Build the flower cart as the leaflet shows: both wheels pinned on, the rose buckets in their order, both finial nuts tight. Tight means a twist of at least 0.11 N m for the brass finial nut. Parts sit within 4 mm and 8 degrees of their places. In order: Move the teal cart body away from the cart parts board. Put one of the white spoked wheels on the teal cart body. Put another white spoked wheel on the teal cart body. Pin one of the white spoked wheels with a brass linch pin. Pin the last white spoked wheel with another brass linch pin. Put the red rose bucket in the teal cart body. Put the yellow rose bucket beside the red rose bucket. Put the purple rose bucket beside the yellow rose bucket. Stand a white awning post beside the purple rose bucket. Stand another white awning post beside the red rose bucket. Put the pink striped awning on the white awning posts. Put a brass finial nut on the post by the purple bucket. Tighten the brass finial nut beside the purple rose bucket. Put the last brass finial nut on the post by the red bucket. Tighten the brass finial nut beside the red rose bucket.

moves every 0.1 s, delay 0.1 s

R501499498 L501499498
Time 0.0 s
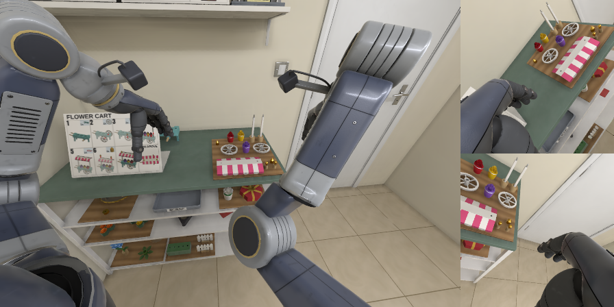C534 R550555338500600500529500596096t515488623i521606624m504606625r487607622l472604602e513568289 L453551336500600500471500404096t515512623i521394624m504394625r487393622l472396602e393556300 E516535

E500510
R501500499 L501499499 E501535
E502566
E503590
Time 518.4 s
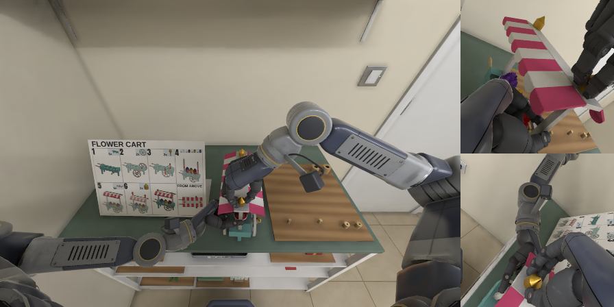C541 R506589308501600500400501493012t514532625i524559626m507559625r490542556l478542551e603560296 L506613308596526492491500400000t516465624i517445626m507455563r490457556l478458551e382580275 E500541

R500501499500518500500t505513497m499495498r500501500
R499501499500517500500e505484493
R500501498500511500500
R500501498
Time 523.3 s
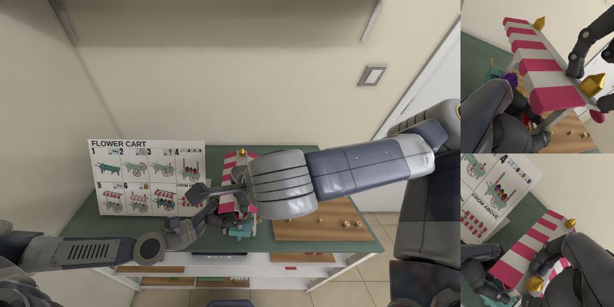C541 R506589308500600500484500599034t515520624i523569625m506571625r490541560l479539554e585538305 L506613308596526492491500400000t516465624i517445626m507455563r490457556l478458551e382580276 E500541

Ri500504500r500500502l500500503
R500499499t499503500i500504500l501500502
R501498499500499500500m500501501r500500502
R501498499500493500500i500501501m500500501r500500502l500500502 Lt501483494
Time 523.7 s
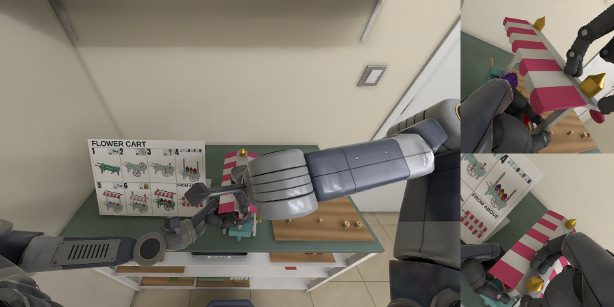C541 R506589308501600500484500599037t515521624i523573625m507572625r490541562l479539558e585538305 L506613308596526492491500400000t517465624i517445626m507455563r490457556l478458551e382580276 E500541

R501499499500486500500i500499500r500500502
R501499499500478500500i500498500m500499500r500500502l500500501
R500499499500471500500
R500500499500469500500r500499501
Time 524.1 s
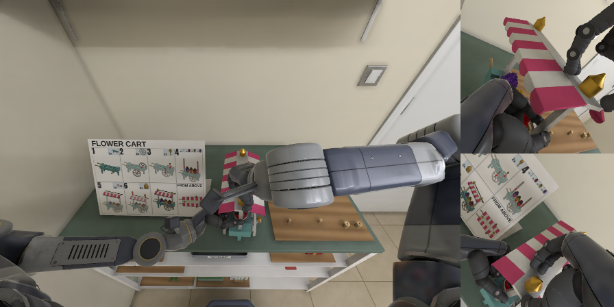C541 R506588308501600500459500591036t515521624i523573625m506572626r490541565l478539560e591544303 L506613308596526492491500400000t516465624i517445626m507455563r490457556l478458551e382580276 E500541

R501500499500469500500e524532488
R501500499500468500500
R500500499500468500500
R500500499500468500500
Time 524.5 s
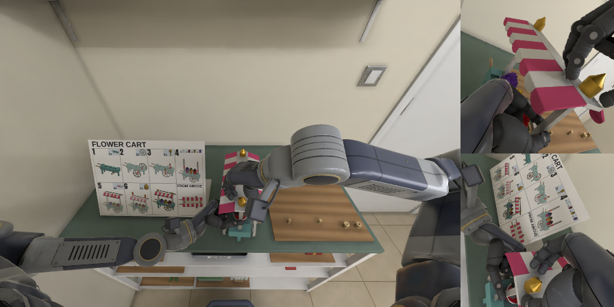C541 R506589308501600500421501562035t515521624i523572625m506572626r490540566l479539560e601558298 L506613308596526492491500400000t516465624i517445626m507455563r490457556l478458551e382580275 E500541

R500500499500468500500e502524498
R500500499500468500500
R500499499500468500500
R500499499500468500500
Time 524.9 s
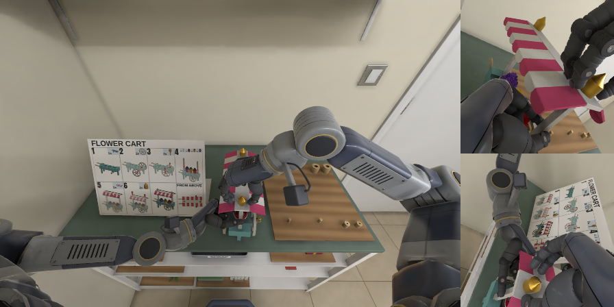C541 R506588308501600500402501517035t515521624i523572625m506572626r490540566l479539560e602568297 L506612308596526492491500400000t516465624i517445626m507455563r490457556l478458551e382579276 E500541

R500500499500468500500e486510510
R500500499500468500500
R500500499500468500500
R500500499500468500500e479501513
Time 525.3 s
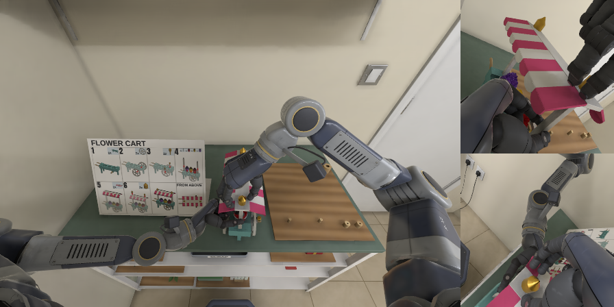C541 R506588308500600500405500469035t515521624i523572625m506572626r490540566l479539560e595573302 L506612308596526492491500400000t516465624i517445626m507455563r490457556l478458551e382579276 E500541

R500500500500469500500
R500500499500469500500e477495513
R500500499500469499500e482484512
R501499499501475499500e488477509
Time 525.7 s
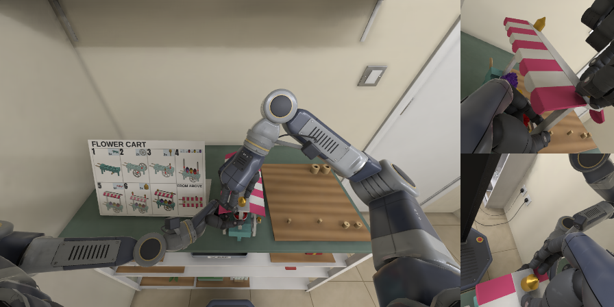C541 R506589308500600500431500428035t515521624i523572625m506572626r490540566l479539560e586574307 L506613308596526492491500400000t516465624i517445626m507455563r490457556l478458551e382580275 E500541

R501499499500483500500e494481505
R500500499500491500500
R501501499
hold
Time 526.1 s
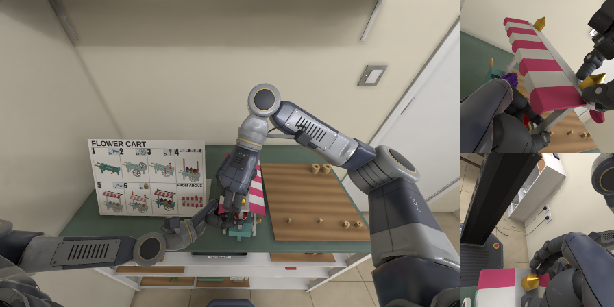C541 R506588308501600500448500414035t515521624i523572625m506572626r490540566l479539560e582566310 L506613308596526492491500400000t516465624i517445626m507455563r490457556l478458551e382580275 E500541

R501501499500500500500
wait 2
R501500499t500505500i500495500m500495500
R502499499
Ri500495500m500495500
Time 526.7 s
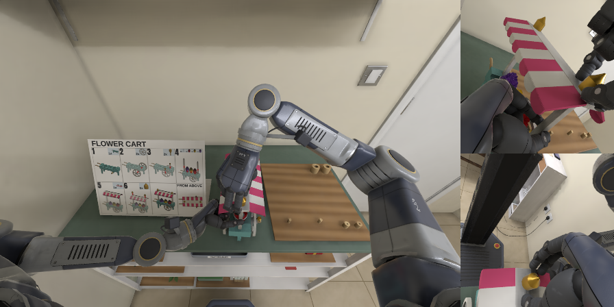C541 R506589308501600500449500414034t515522624i524571625m506571626r490540566l479539560e582566310 L506613308596526492491500400000t516465624i517445626m507455563r490457556l478458551e382580276 E500541

Rt500504500i500495500m500494500
Rt500504500i500495500m500495500
Rt500504500i500495500m500494500
Rt500504500i500495500m500494500
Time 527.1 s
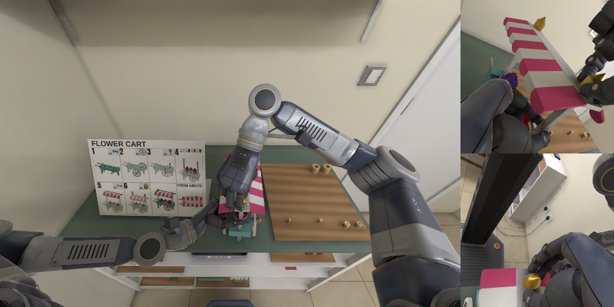C541 R506589308501600500449500414019t515529624i524563625m506563626r490540566l479539560e582566310 L506613308596526492491500400000t516465624i517445626m507455563r490457556l478458551e382580275 E500541

Rt500504500i500495500m500494500
Rt500499500i500500499m500494500
Rt500502499i500498499m500498499
Rt500507498i499496499m500498498r500500499l500500499
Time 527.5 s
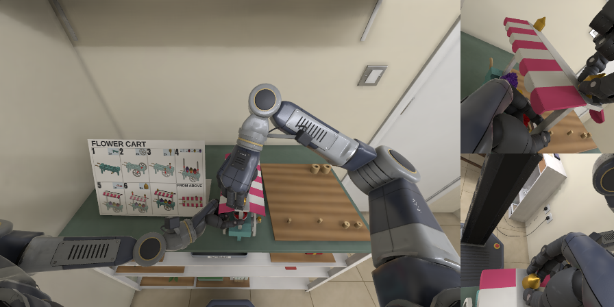C541 R506588308501600500449500414015t515529625i524561625m507557626r490540566l479539560e582566310 L506613308596526492491500400000t516465624i517445626m507455563r490457556l478458551e382580276 E500541

Rt501512497i499494499m499497497r500500497l501500497
Rt500509498i499495499
Rr500500497l501501497
R500500499500502500500m500497499r500500497l501501497
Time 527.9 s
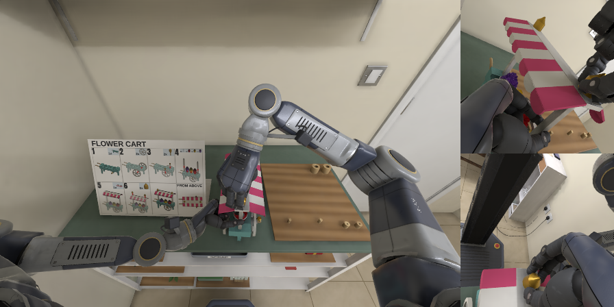C541 R506589308501600500448500414012t515531624i524561626m506557625r490540563l479539557e582566310 L506613308596526492491500400000t516465624i517445626m507455563r490457556l478458551e382580275 E500541

R500500499500509500500
R501499499500516500500t501508498i499495498r500500497l500500498e515499493
R501499499501518501500t501509498r500501497l500500498
R501500499501518501500t502509498l500500498
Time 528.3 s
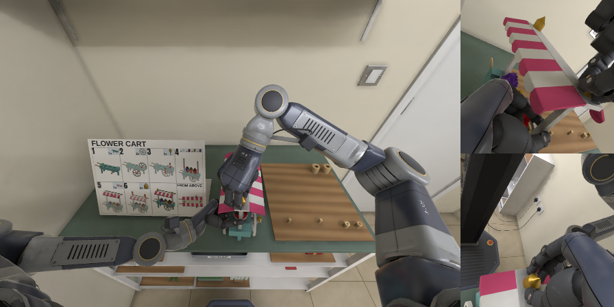C541 R506588308501600500438500422012t514531624i524561626m506558625r490540560l479540554e586566308 L506613308596526492491500400000t516465624i517445626m507455563r490457556l478458551e382580275 E500541

R501500499500518500500t503509498r500501498l500501498
R501499499500516500500t503507498
R500499499500509500500e509498495
Rt504507498i499495499r499501499l500501499
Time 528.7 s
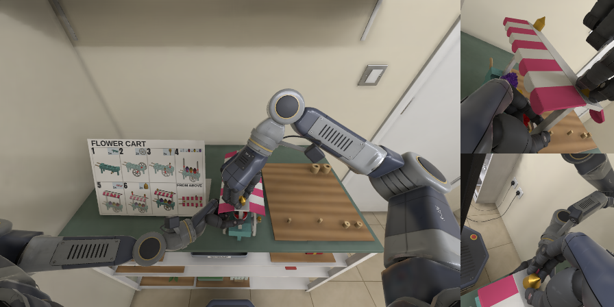C541 R506588308501600500418501442012t513531624i524560625m506558625r490541557l479541552e592566305 L506612308596526492491500400000t516465624i517445626m507455563r490457556l478458551e382579276 E500541

hold
Rt504509498m500496499r500502499
R501500499500502500500t504511497i499494498m500495498
R501500499500509500500
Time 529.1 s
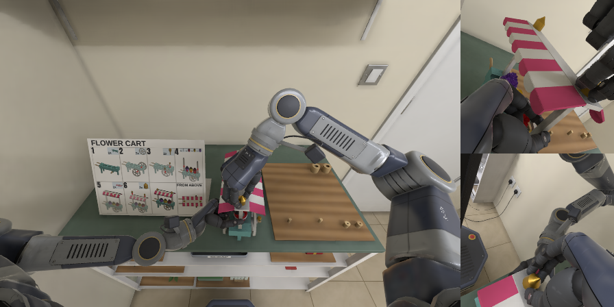C541 R506588308501600500418500443012t514531624i524560626m506557625r490542556l478542551e593565304 L506612308596526492491500400000t516465624i517445626m507455563r490457556l478458551e382579276 E500541

R501499499500516500500i499493498
R501499499501518500500i499494498m500496498
R500499499501516500500t504508498i499496499m500497499e513495491
R500499499500509501500
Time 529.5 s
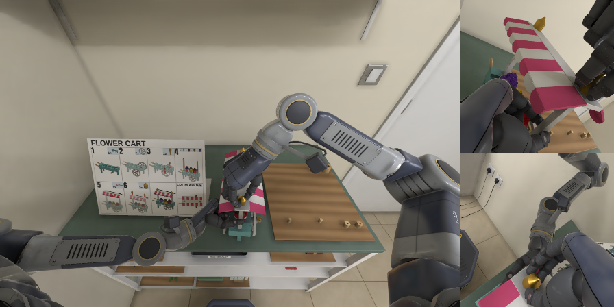C541 R506588308501600500407501463012t514531624i524560625m506557625r490543556l478542551e597565301 L506612308596526492491500400000t516465624i517445626m507455563r490457556l478458551e382579276 E500541

Rt505509498i498495499
R500500499500500500500t505508498
Rt505510497i499494498
R500499498500502500500t505511497m500496498
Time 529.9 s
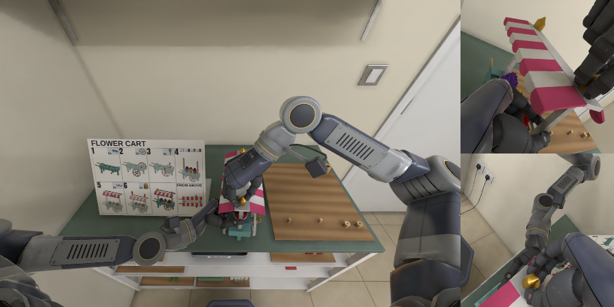C541 R506588308500600500405500467012t514531624i524560626m506557625r490543556l478542551e599564300 L506612308596526492491500400000t516465624i517445626m507455563r490457556l478458551e382579276 E500541

R500499498500509500500t505512497
R501500499500516500500
R501500498500518500500i498494498e512491490
R500499498501516500500
